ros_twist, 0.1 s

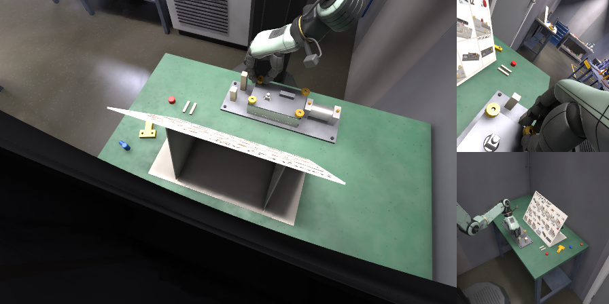R 507 68 900, 1 -2 -100, -8 -100 2, 13, tips 20 40 149, 31 72 150, 7 72 149, -14 52 67. Base. Camera 978 136 1405, -37 -14 -92, -33 94 -1

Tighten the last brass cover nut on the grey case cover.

twist: {linear: {x: -0.002, y: -0.006, z: 0.001}, angular: {x: 0.01, y: 0.01, z: -0.36}}
gripper: {position: 0.000}
thumb: {thumb_x: 0.000, thumb_y: 0.000, thumb_z: 0.000}
index: {index_x: 0.000, index_y: 0.000, index_z: 0.000}
middle: {middle_x: 0.000, middle_y: 0.000, middle_z: 0.000}
ring: {ring_x: 0.000, ring_y: 0.000, ring_z: 0.000}
cmd_vel: {linear: {x: 0.000, y: 0.000}, angular: {z: 0.00}}
